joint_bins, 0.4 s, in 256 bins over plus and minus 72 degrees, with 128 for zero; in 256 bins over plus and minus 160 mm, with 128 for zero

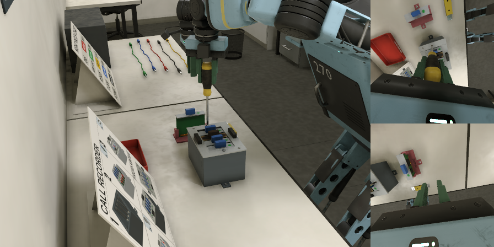R joints 121 58 -88 112 -84 95 -127, 463 -289 200, 0 0 -100, 1 -100 0, 24. L joints 143 -1 -107 77 -59 81 131, 478 -65 261, 0 1 -100, -86 51 0, 29. Torso joints 422. Base. Camera 794 965 702, -20 -85 -48, -97 25 -4

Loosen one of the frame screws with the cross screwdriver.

128 128 128 128 128 128 128 56 132 127 124 127 134 125 164 0 128 128 128 128
